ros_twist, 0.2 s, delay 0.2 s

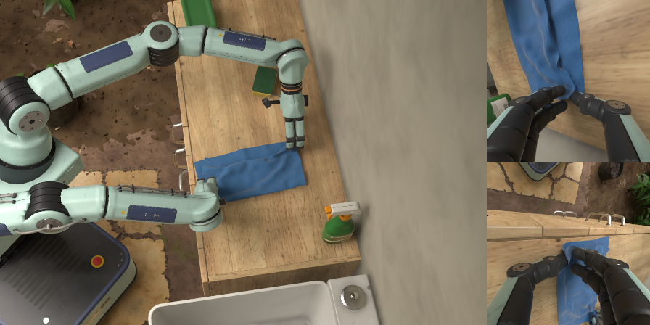R 521 403 848, -28 41 -87, -64 59 49, 7, tips 0 -15 176, 15 14 178, -15 14 177. L 609 694 853, 34 -33 -88, -59 65 -48, 6, tips 0 15 175, 15 -14 177, -15 -13 177. Camera 1002 -119 2509, -25 36 -90, 81 59 1

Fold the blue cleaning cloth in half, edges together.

right_twist: {linear: {x: 0.013, y: -0.015, z: 0.003}, angular: {x: 0.00, y: 0.00, z: 0.00}}
right_gripper: {position: 0.020}
right_thumb: {thumb_x: 0.000, thumb_y: 0.000, thumb_z: 0.000}
right_index: {index_x: 0.000, index_y: 0.006, index_z: 0.000}
right_middle: {middle_x: 0.000, middle_y: 0.000, middle_z: 0.000}
left_twist: {linear: {x: -0.013, y: 0.013, z: -0.006}, angular: {x: 0.00, y: 0.00, z: 0.00}}
left_gripper: {position: 0.016}
left_thumb: {thumb_x: 0.000, thumb_y: 0.000, thumb_z: 0.000}
left_index: {index_x: 0.000, index_y: 0.000, index_z: 0.000}
left_middle: {middle_x: 0.000, middle_y: 0.000, middle_z: 0.000}
